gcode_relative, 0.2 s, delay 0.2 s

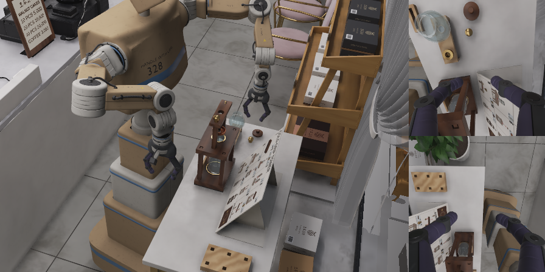R 322 -352 382, 0 0 -100, -98 -18 0, 59, tips 0 -39 146, 0 37 147. L 388 277 225, -1 -1 -100, 100 7 -1, 42, tips 0 30 146, 0 -29 147. Base. Camera 915 -1233 1483, -34 67 -66, 87 49 5

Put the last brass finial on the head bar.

T1 G91 G1 X0.0 Y0.4 Z0.1 A0.0 B0.0 C0.0 S59.6
T2 G91 G1 X-8.9 Y26.1 Z-40.0 A0.4 B-0.1 C11.6 S42.4
